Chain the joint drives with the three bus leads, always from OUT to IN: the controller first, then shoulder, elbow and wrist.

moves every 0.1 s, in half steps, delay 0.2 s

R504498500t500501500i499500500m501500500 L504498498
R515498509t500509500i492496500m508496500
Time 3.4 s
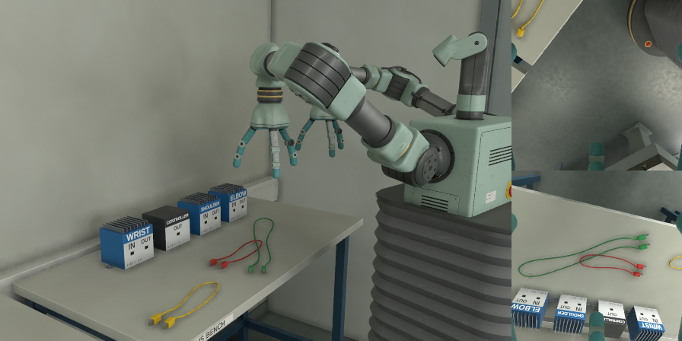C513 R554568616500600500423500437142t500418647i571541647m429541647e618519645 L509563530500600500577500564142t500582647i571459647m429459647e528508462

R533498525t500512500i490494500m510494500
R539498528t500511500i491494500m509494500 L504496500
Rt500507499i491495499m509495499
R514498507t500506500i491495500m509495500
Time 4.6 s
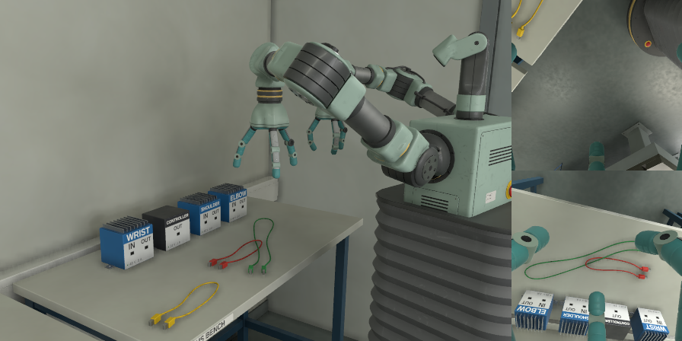C513 R559567620500600500423500437079t500446647i539522647m461522647e623519649 L509563530500600500577500564142t500582647i571459647m429459647e528508462

Rt500512500i489494500m511494500
Rt500512500i489494500m511494500
Rt500512500i490494500m510494500
Rt500512500i495497500m505497500
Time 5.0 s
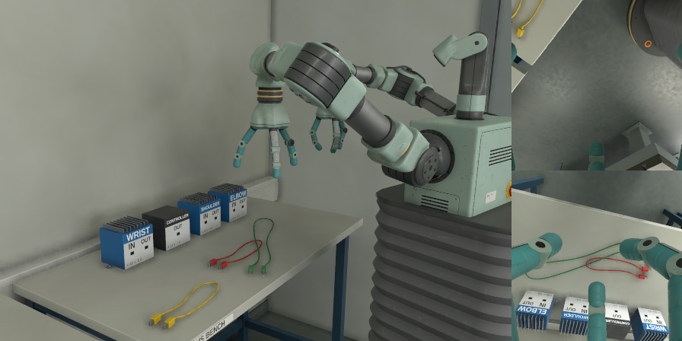C513 R560567620500600500423500437051t500459647i526515647m474515647e624519649 L509563530500600500577500564142t500582647i571459647m429459647e528508462

Rt500513500i496497500m504497500
R504490500t500507500i497498499m503498499e497496499 L504490500e497492503
R504478500t500509496i485491493m515491493e497482499 L504476498e497480503
R504458500t500504500i499500500m501500500e497464499 L504458498e498460505
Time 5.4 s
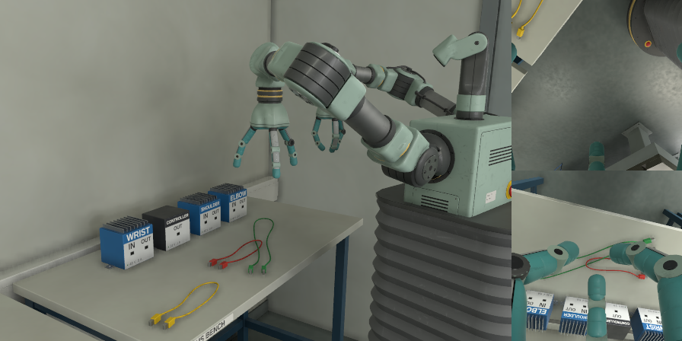C513 R560567620500600500423500437029t500475647i519511647m481511647e624519649 L509563530500600500577500564142t500582647i571459647m429459647e528508462

R504442500t500509497i490495495m510495495e498446496 L504440498e500446504
R504432498t500498502i507504503m494504503e498438495 L504432500e501436506
R504434498t500498501i506503502m494503502e496440495 L504432500e501438506
R504440498t500497502e497446497 L503442501e498444505
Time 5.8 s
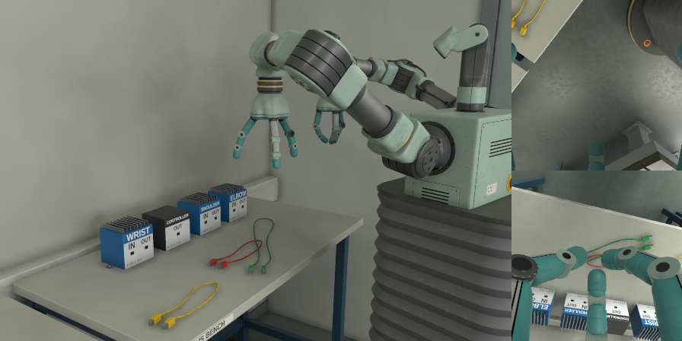C513 R560560621500600500423500437011t500483645i510506643m490506643e624513649 L509556530500600500577500564142t500582647i571459647m429459647e528502462

R503446501e497450499 L502446499e495448504
R503448501e496450500 L502448499e495448504
R503448501e496450500 L502448499e495448502
R504456498e495456502 L504454498e492452501
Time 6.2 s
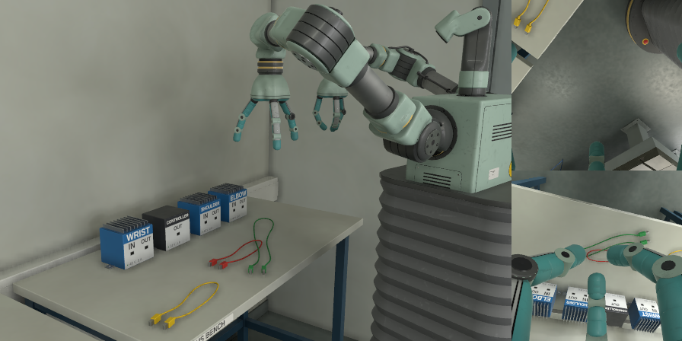C513 R560550621500600500423500437024t500480647i517510646m483510646e624503648 L509546530500600500577500564142t500582647i571459647m429459647e528492462

R504470498e495470504 L504470500e492466501
hold
R504496500 L504496500
hold
